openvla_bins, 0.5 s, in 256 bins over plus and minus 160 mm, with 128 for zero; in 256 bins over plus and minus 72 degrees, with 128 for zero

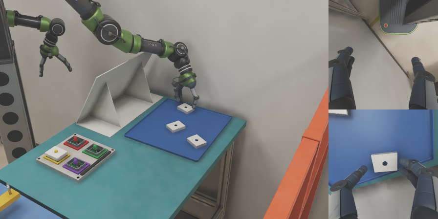R 103 -34 1622, -1 87 50, -67 -37 64, 72, tips 0 -45 145, 12 44 146, -12 44 146. L -565 -200 1822, 11 84 53, -96 22 -15, 126, tips 0 75 145, 12 -74 147, -12 -74 147. Base. Camera 1695, 1 -86 -50

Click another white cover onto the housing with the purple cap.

127 129 129 128 128 128 147 128 128 128 128 128 128 128 128 128 128 128 128 128 128 128 255 128 128 128 128 128 128 128 128 128 128 128 128
